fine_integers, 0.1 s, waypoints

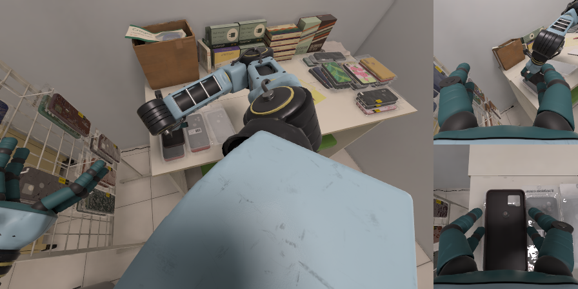R 416 -286 73, 41 -40 -82, -70 -71 0, 74, tips 19 -45 131, 19 44 131, -19 46 131, -19 -46 131. L 393 -18 277, 40 -92 -7, -86 -34 -39, 112, tips 19 66 131, 19 -66 131, -19 -66 131, -19 66 131. Camera 86 -58 540, 25 -44 -86, -87 -50 0
41610,-28579,7281,25883,-10557,8145,7350,1857,-4549,13132,1857,4421,13106,-1857,4592,13098,-1857,-4589,13098,39257,-1801,27733,14123,-14001,17170,11170,1856,6612,13103,1857,-6616,13100,-1857,-6616,13100,-1857,6616,13100

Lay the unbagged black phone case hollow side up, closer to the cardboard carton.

41983,-32203,7338,25756,-10569,8296,7336,1857,-4472,13132,1857,4363,13109,-1857,4363,13109,-1857,-4362,13109,39275,-1890,27737,14122,-14005,17183,11170,1856,6612,13103,1857,-6616,13100,-1857,-6616,13100,-1857,6616,13100
